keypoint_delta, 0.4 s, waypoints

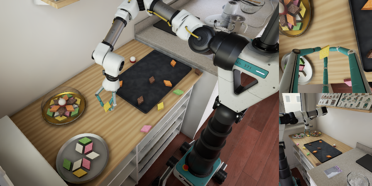R -170 832 659, -21 98 -5, 98 21 2, 35, tips 0 -26 199, 19 10 199, -20 13 200. Base. Camera 915, 0 74 67, 100 0 0

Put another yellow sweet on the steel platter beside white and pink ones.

R483501395519503476482497504t500506498i498499499m504494499 B500500500
